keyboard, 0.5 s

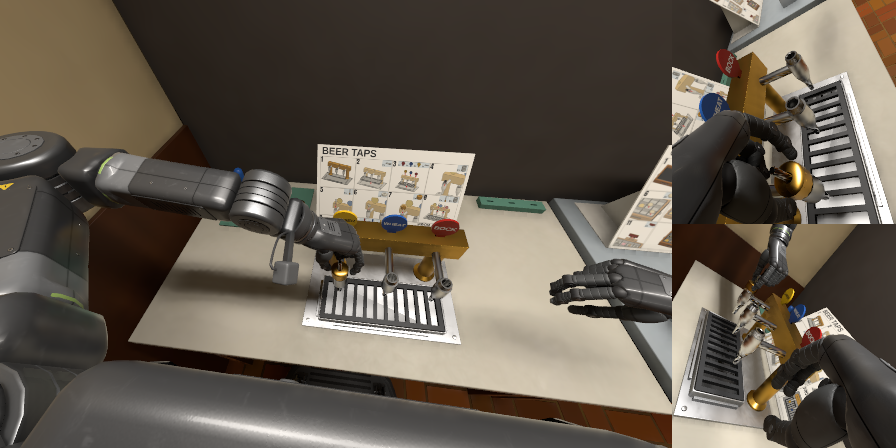R 412 404 129, -36 91 18, -82 -40 41, 26, tips 15 26 124, 24 67 126, 7 68 126, -10 40 66, -21 39 60. L 6 422 206, 2 100 -6, -97 0 -23, 19, tips 4 -24 125, 27 -72 126, 7 -44 70, -10 -42 62, -22 -41 56. Base. Head 7 52. Camera 625, 0 80 60, 100 0 0

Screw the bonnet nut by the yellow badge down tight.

L> x16 thumb 3 -14 -2 index -4 14 -2
